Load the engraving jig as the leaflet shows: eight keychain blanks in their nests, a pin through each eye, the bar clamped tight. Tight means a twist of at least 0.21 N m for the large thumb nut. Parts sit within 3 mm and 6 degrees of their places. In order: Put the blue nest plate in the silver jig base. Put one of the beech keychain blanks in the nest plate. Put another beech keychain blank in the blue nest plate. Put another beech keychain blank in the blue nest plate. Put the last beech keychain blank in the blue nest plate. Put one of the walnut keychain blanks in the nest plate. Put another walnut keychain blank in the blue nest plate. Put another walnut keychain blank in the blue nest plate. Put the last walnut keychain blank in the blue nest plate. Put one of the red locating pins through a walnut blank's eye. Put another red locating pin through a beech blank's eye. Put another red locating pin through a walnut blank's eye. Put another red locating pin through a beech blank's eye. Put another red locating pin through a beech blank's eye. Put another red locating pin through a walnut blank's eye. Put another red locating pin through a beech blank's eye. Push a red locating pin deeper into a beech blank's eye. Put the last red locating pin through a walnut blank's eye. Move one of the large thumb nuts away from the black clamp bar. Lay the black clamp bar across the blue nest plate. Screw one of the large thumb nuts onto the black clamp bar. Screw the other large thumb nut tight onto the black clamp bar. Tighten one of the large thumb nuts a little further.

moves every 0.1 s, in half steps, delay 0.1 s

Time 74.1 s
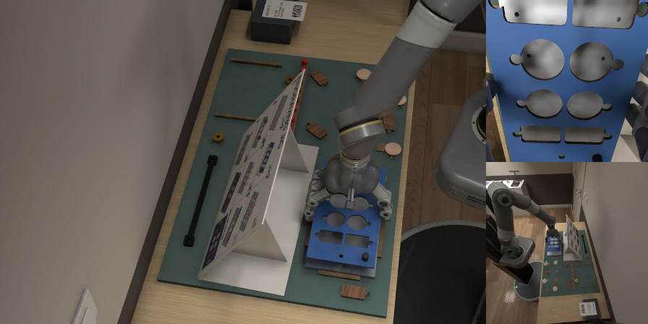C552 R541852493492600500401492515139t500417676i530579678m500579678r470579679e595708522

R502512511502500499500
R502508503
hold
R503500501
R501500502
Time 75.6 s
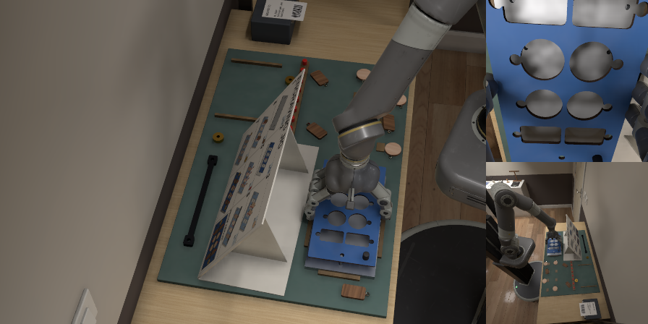C552 R541855496493600501401493514139t500417676i530579678m500579678r470579678e593708522

R500512500
R500512500
R501510502
R501510502
R501512502
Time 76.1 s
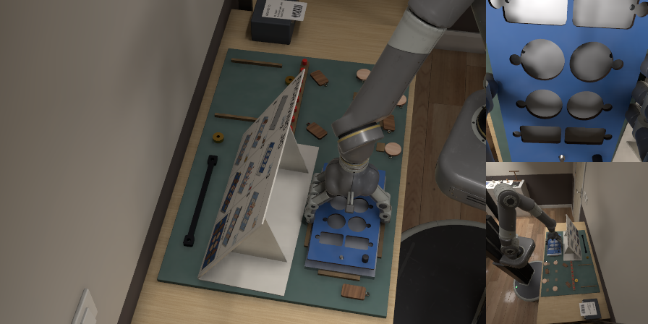C552 R541858496493600501401493514139t500417676i530579678m500579678r470579678e590710522

R500512500
R500510500
R500506500
hold
hold
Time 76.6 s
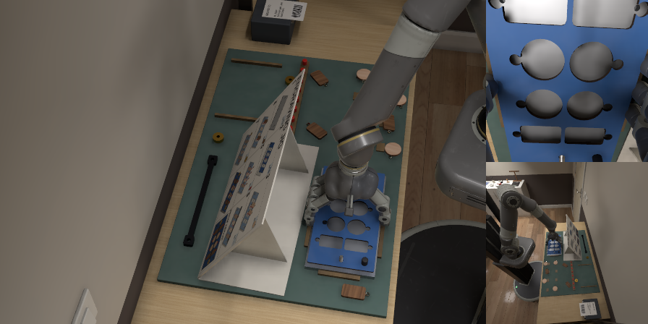C552 R541861496493600501401493514139t500417676i530579678m500579678r470579678e587711521

R500500500t500511502i500493501m500493501r500495501
R500502500t500504501i500498501m500498501r500498501
R500500500t500499500i500501500m500501500r500501500
Rt500498500i500502500m500502500r500502500
R500496500t500497500i500503500m500503500r500503500
R500492500t500496500i500504500m500504500r500504500
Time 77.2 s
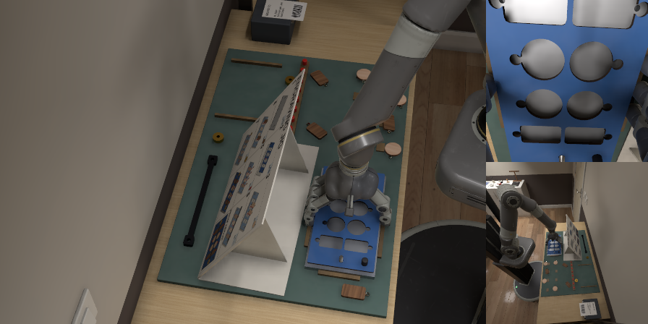C552 R541861496493600501401493514143t500414676i530581678m500581678r470581678e587711521

R500488500t500493500i500509500m500504501r500509500
R500486500t500496501m500505501r500506501
R500486500497500499500t500497500m500506500r500504500
R500486500
hold
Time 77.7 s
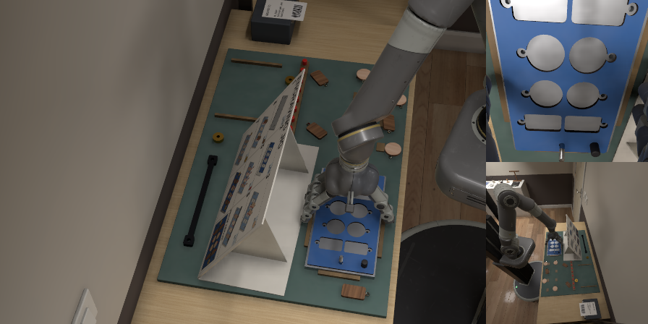C552 R541858496493600500401493514152t500407676i530591678m500590678r470590678e590710522

R500496500
R500500500
hold
Rr500501500
Ri500506498r500506498
Ri500516492r500516492
Ri500524486r500524486
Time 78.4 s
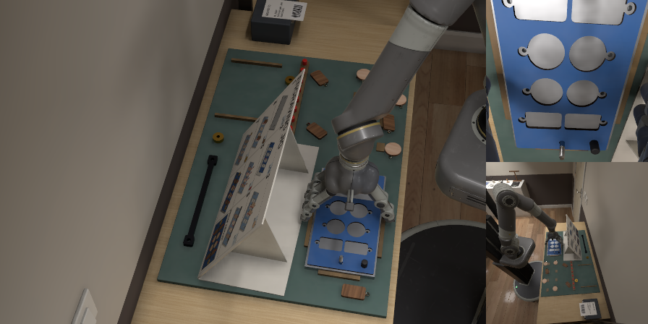C552 R541857496493600500401493514152t500407676i530592678m500591678r470592678e591709522

Rr500518489
Ri500516489r500516489
Ri500512491r500512491
Rr500509493
Ri500504496r500505496
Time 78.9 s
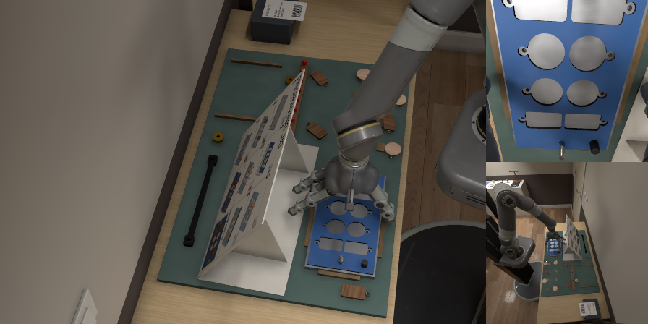C552 R541857496493600500401493514152t500407676i530618662m500591678r470618663e591709522

B499500500
B490500500
B475500500
B462500500
B458500500
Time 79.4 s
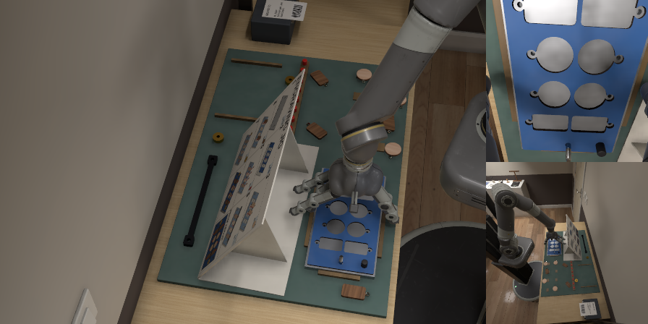C552 R543857495494600499401494514152t500407676i530624657m500591678r470625657e595709520

B462500500
B474500499
hold
hold
hold
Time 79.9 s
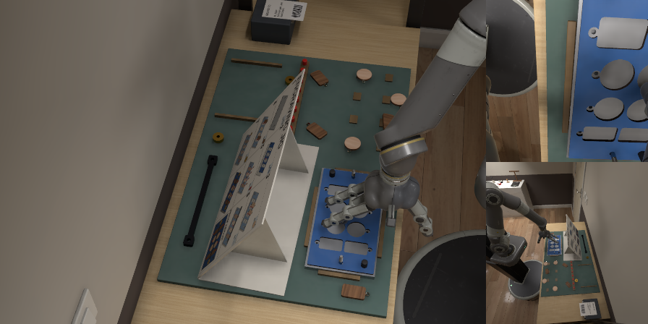C552 R561857486493600500401493514152t500407676i530624657m500591678r470625657e610709512

hold
R502494499t500502500m500498500
R499492503t500510500m500489500
R500488504t500512500m500488500
R503486508t500511500m500488500
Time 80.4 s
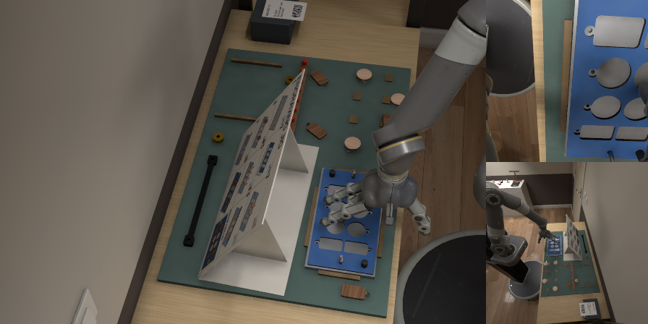C552 R560856486493600500401493514152t500411676i530624657m500586678r470625657e611709513

R503490520500502500500t500509500m500489500
R500496531500504500500t500507500m500488500
R502500537500506500500t500506500m500488500
R503500538500506500500t500506499m500488500
R504500540501504502500t500507499m500488500
